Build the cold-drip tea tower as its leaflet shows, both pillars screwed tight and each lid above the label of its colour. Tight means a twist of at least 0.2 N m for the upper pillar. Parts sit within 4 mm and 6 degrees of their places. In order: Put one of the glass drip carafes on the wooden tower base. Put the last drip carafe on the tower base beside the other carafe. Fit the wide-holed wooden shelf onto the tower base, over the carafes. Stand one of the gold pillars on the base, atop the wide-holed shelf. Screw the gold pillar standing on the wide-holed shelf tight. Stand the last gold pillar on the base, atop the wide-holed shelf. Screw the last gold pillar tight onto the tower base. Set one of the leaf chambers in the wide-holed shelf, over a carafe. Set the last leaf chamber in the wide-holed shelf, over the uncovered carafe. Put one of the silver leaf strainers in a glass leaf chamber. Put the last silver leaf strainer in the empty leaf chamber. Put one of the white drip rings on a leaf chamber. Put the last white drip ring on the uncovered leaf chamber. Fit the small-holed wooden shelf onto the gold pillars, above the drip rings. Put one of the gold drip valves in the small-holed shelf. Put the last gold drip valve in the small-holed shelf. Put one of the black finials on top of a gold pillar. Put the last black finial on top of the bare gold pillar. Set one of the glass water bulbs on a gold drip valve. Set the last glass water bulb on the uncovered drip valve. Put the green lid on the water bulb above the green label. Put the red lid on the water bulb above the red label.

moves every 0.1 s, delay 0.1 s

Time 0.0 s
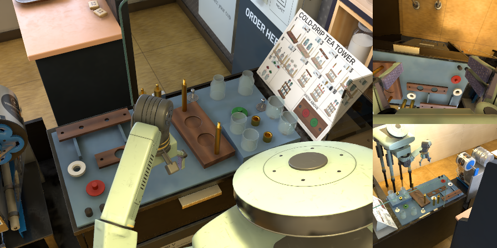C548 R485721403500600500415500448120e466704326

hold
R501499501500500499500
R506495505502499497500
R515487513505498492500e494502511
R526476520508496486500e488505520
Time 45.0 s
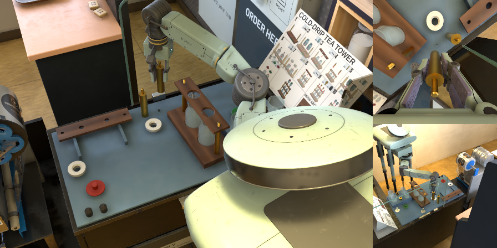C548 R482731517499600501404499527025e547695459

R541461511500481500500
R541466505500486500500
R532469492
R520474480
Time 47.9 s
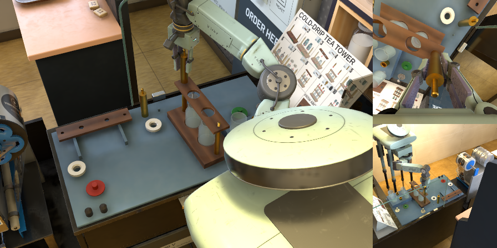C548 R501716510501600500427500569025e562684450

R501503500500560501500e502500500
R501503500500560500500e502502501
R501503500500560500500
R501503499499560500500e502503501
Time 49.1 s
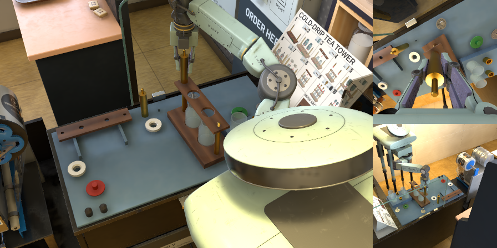C548 R502717511500600500599500485025e562683449

R499503498499560501500e503503501
R499503498499560501500e503502501
R499503499499560501500
R499503499499560501500e502503501
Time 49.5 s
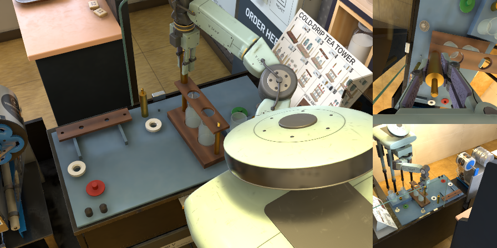C548 R502717511500600500554500416025e562683449

R499503499500559501500
R499503499500556501500
R499503499500537500500
hold
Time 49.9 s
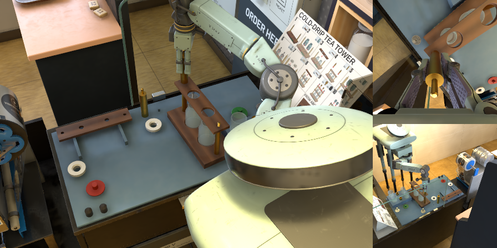C548 R502717510499600501475501403025e562682448

hold
hold
R500500500
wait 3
R500500500500500500515
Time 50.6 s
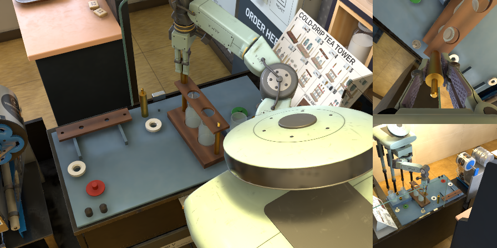C548 R502717510500600501462501407025e562681448

R500500500500500500509
hold
hold
R499501500500491500500
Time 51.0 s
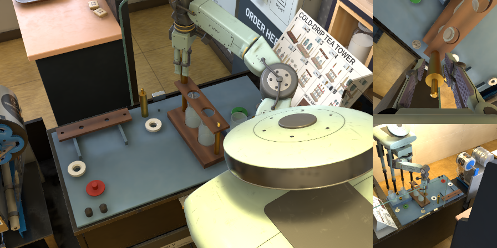C548 R502717510500600501462501407040e562681448

R499502500500469500500
R499502500500449500500
R500502500500440500500
R500501500500439500500
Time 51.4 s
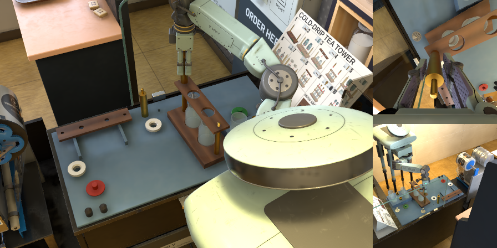C548 R502717510499600500512501401034e563684449

R500500500500439499500
R500500500500439499500
R500501500500440500500
R500500500500438500500
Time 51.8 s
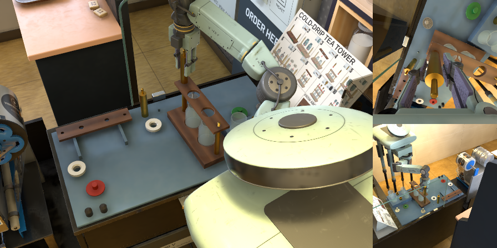C548 R502717510500600500584500446034e563688452

R500500500500439500500
R499500500500439500500
R500500500500439500500
R500500500500439500500
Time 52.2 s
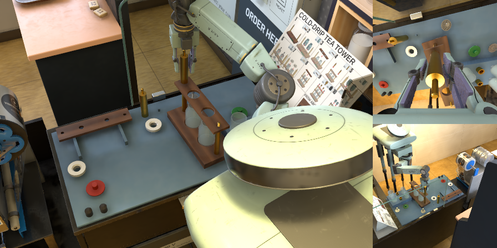C548 R501717510500600499596501529034e562692454

R500500500501439500500e501501500
R500501500501440500500
R501500500500439499500
R500500500500439499500e499502501
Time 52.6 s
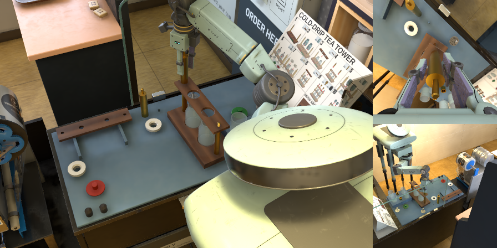C548 R502717510500600500538500592034e562693455

R500500500500439500500e501495498
R500500499500439500500
R500500500500438500500
R500501500500438500500e500499500
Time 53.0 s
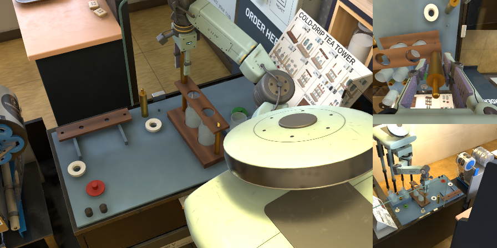C548 R502717510500600500454500589034e562693455

R500500500500438500500
R500499500500439500500
R500500500500438500500e500503501
R500501501501439500500e502494497
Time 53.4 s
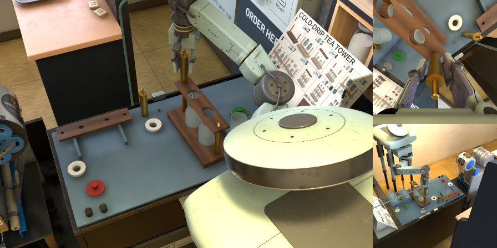C548 R502717510500600500402500521034e562694455

R500499500501438500500
R500499499500448499500
R500501500500470500500
hold
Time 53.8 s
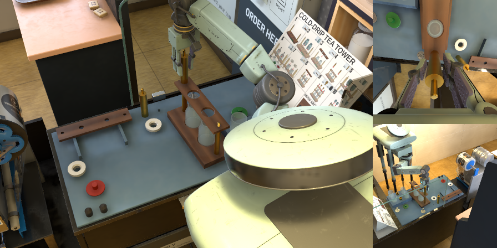C548 R502717510500600500416500445034e562694455

R500500500500499500500
hold
R500500500
R501500500500500500479
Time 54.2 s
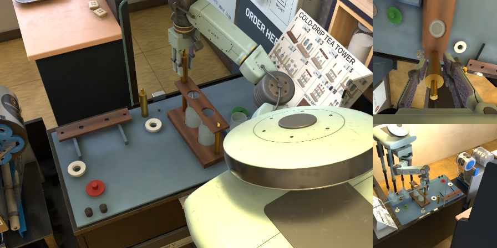C548 R501717510500600501418500443034e562695455

hold
hold
hold
R499500500
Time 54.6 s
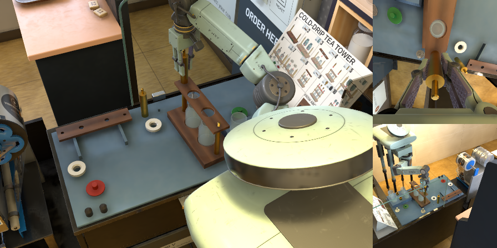C548 R502717510500600501418500443025e562695455

hold
hold
hold
R499500500500509500500
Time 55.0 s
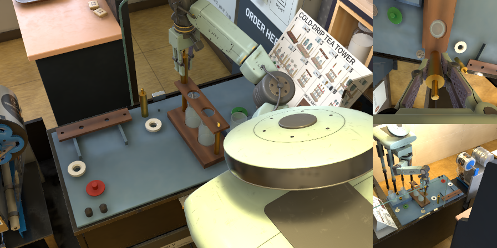C548 R502717510500600501418500443024e562694455

R499500500500532500500
R499500500500552500500
R499500500500560500500
R500500500500561500500
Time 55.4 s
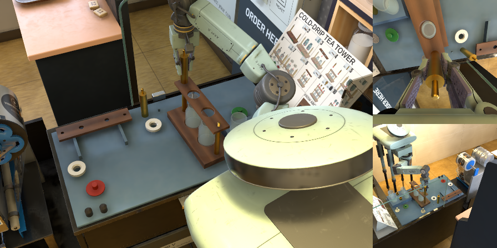C548 R502717510500600500400500490024e562693454

R500500500500560500500
R500500500500561500500
R500500500500562500500e500487493
R500500500500561500500
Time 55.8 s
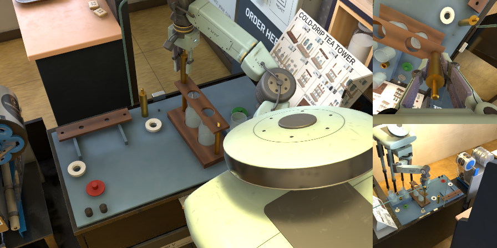C548 R502717510501600500429500570024e562689453

R500500500500561500500
R501500500500562500500
R501500500500562500500e500493496
R501500500500561500500e500498499
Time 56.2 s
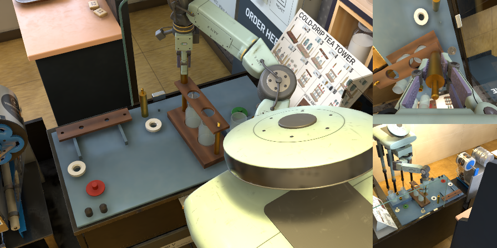C548 R501718510500600500508500600024e562685450

R501500499500561500500
R501500499500561500500e501500500
R501500499499562500500
R501500499499561500500e501502501
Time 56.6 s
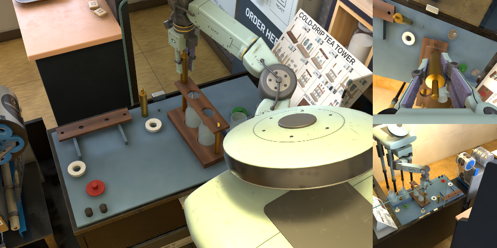C548 R501718511500600500582500557024e562683449

R501500499499561500500e501502501
R500500499499561500500e502502499
R500500498500561501500e502502501
R500500498500562501500
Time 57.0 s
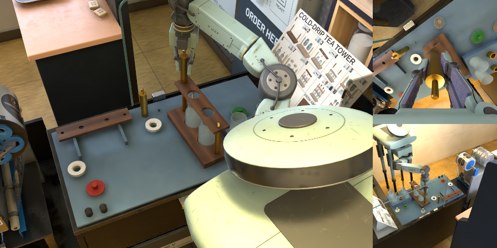C548 R502718511500600500596500473024e562683450

R500500498500561501500e503501500
R500500499500561501500
R499500499500561501500e502503501
R499500499500561501500e501502501
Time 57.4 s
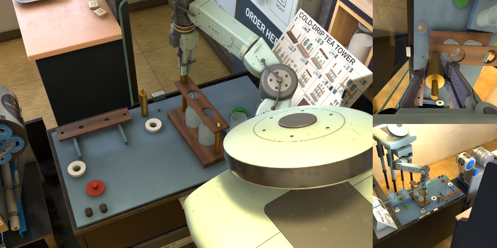C548 R502718511500600500541500409024e562683449

R499500499500561501500
R499500499500552501500
R499500499500530500500
hold
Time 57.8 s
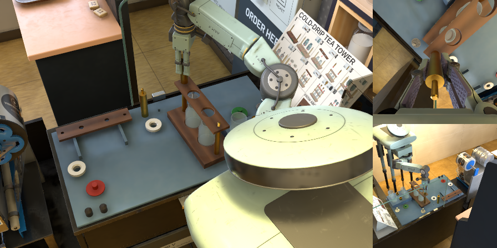C548 R502718510500600501465500406024e563682448

hold
R499500500500499500515
R499500500500499500509
hold
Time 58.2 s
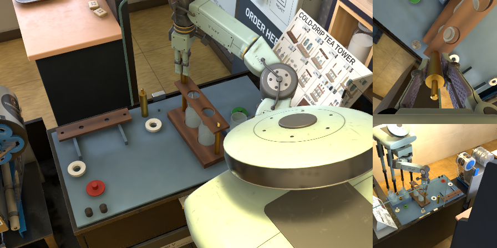C548 R502718510500600500462500408026e562681448

hold
R500500500500498500500
R500500500500480500500
R500500500500457500500
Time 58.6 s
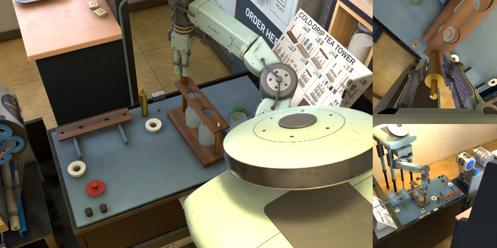C548 R502718510500600501465500406034e562681448

R500500500500443500500
R500500500500440500500
R500500500500438500500
R500500500500439500500
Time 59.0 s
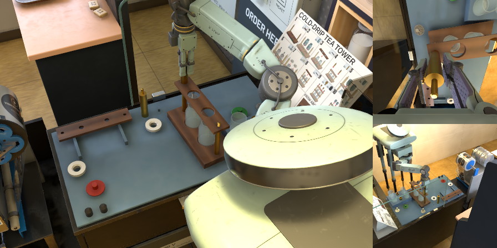C548 R501718510499600500542500409034e563685450

R500500500500438500500
R500501500500439500500
R500500500500439500500
R500500500501439500500
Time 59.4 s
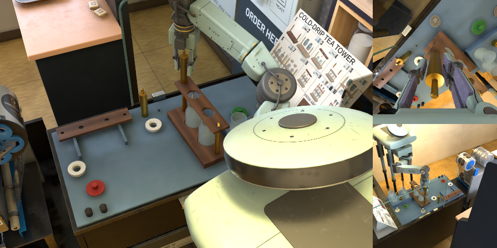C548 R502718510499600499597501476034e563690453

R500500500501439500500
R500500500500439499500
R500500500500439499500
R500500500500440500500e500500500
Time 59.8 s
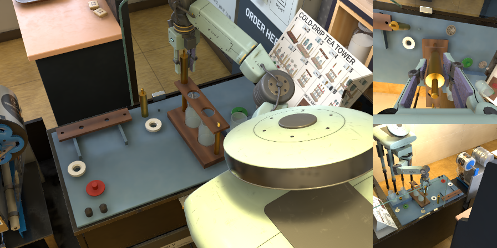C548 R502718510500600499581500559034e562693455

R501501500500438500500
R500500500500439500500
R499500500500438500500e501498498
R500500500500439500500
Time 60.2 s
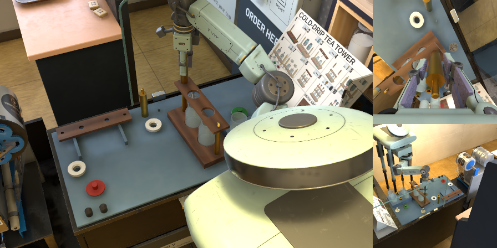C548 R502718510500600499505501600034e562694455

R501499499501440500500
R500500500500438500500e501502500
R500501501500438499500e500496498
R500500500500437500500
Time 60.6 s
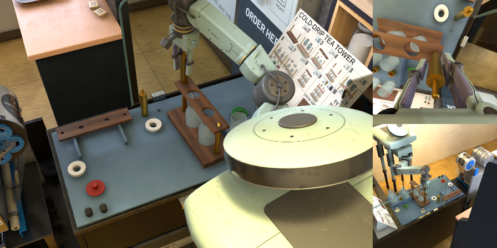C548 R502718510500600500427500569034e562694455

R500500500500439500500
R500500500500439500500e501499499
R500500500500439500500
R500499499501441500500e501500500
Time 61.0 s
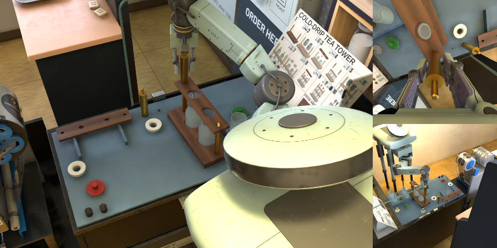C548 R502718510500600500401500487034e562694455

R500501500500458500500
R500500501500482500500
hold
hold
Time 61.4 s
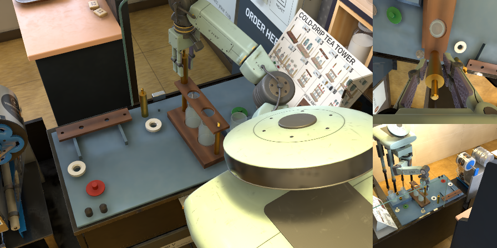C548 R502718511499600500418500442034e562695455

R500500499500500500479
hold
hold
hold
hold
